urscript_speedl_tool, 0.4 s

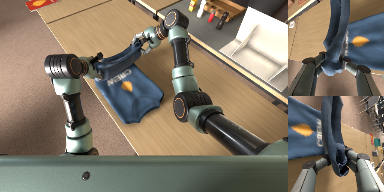R -36 466 543, -67 70 24, -47 -65 59, 1, tips 0 -6 142, 12 11 145, -12 12 146. L -204 471 410, 10 77 63, 55 49 -68, 7, tips 0 11 144, 12 -13 146, -12 -12 147. Base. Head 0 60. Camera 1481, 0 87 49, 100 0 0

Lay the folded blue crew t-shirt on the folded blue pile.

speedl(in_tool([0.002, -0.100, 0.002, 0.04, 0.05, 0.00]), a=5) # right
rq_move(255) # right
set_thumb([0.000, 0.000, 0.000]) # right
set_index([0.000, 0.000, 0.000]) # right
set_middle([0.000, 0.000, 0.000]) # right
speedl(in_tool([-0.011, 0.095, 0.015, -0.01, 0.22, 0.00]), a=5) # left
rq_move(255) # left
set_thumb([0.000, 0.000, 0.000]) # left
set_index([0.000, 0.000, 0.000]) # left
set_middle([0.000, 0.000, 0.000]) # left
set_base([0.000, 0.000, 0.000])
set_head([0.00, 0.00])
